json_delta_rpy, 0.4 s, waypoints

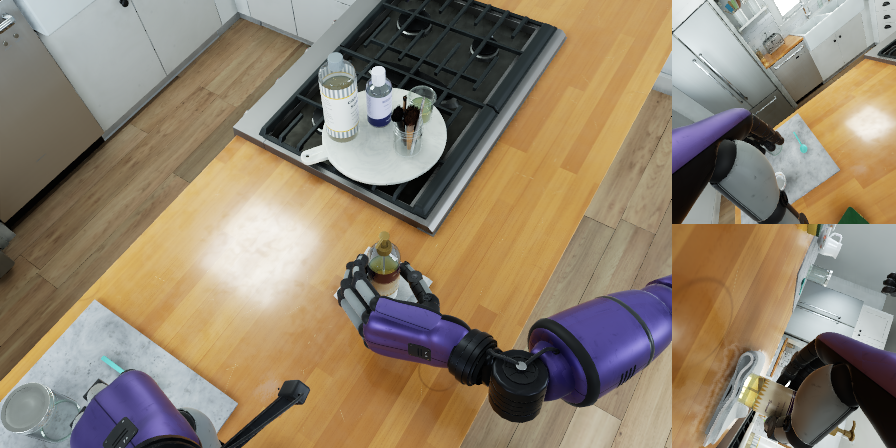R 865 -292 97, 66 -68 -31, 72 69 1, 57, tips 26 38 218, 37 122 220, 7 121 219, -22 121 212, -49 120 191. L 906 143 311, 0 0 -100, -100 0 0, 168, tips 26 18 216, 37 -182 218, 7 -183 219, -22 -184 213, -49 -181 180. Camera 615 90 1060, 35 -38 -85, -82 -57 -9

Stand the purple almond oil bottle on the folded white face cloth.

{"right": {"position": {"x": -0.4, "y": -1.3, "z": -2.1}, "rotation": {"roll": -0.1, "pitch": 0.3, "yaw": 0.1}, "grip": 0.37, "thumb": {"thumb_x": 0.1, "thumb_y": -3.1, "thumb_z": 0.1}, "index": {"index_x": 0.0, "index_y": 3.1, "index_z": 0.3}, "middle": {"middle_x": 0.2, "middle_y": 3.0, "middle_z": 0.2}, "ring": {"ring_x": 0.0, "ring_y": 2.8, "ring_z": 0.2}, "little": {"little_x": 0.0, "little_y": 3.1, "little_z": 0.0}}, "left": {"position": {"x": 1.1, "y": -1.0, "z": 0.9}}}
